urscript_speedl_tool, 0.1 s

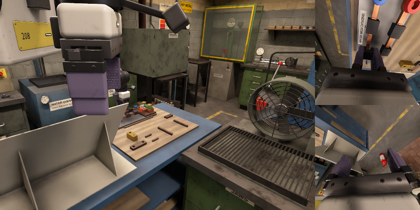R -77 81 255, 0 100 0, 5 0 -100, 94. L -192 420 1011, 0 100 0, 70 0 -71, 22. Base. Camera 510, 1 37 93, 100 -3 0

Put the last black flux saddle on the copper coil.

speedl(in_tool([0.000, 0.000, 0.000, 0.00, 0.00, 0.00]), a=5) # right
rq_move(0) # right
speedl(in_tool([-0.004, -0.003, 0.016, 0.00, 0.00, 0.00]), a=5) # left
rq_move(212) # left
set_base([0.000, 0.000, 0.00])
